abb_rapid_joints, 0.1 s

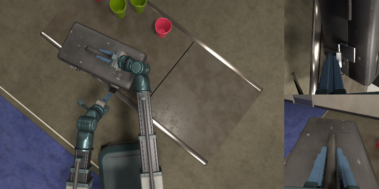R joints 1 123 154 59 -63 105, 840 0 199, 47 75 -46, 85 -53 0, 22. L joints -13 32 52 15 -54 66, 649 -13 122, 53 -33 -79, 67 -41 62, 0. Torso joints 580. Camera 563 -171 1178, 6 0 -100, -11 -99 0
T_ROB_R: MoveAbsJ [0.8,122.9,153.9,58.9,-62.8,105.2], vmax, fine, tool0;
T_ROB_R: g_MoveTo 21.7;
T_ROB_L: MoveAbsJ [-12.6,31.6,51.9,14.6,-54.2,66.3], vmax, fine, tool0;
T_ROB_L: g_MoveTo 0.0;
Set_torso [580.4];

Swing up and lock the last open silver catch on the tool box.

T_ROB_R: MoveAbsJ [0.8,121.9,152.8,58.9,-62.6,105.3], vmax, fine, tool0;
T_ROB_R: g_MoveTo 0.5;
T_ROB_L: MoveAbsJ [-12.7,32.4,52.5,16.9,-49.7,64.9], vmax, fine, tool0;
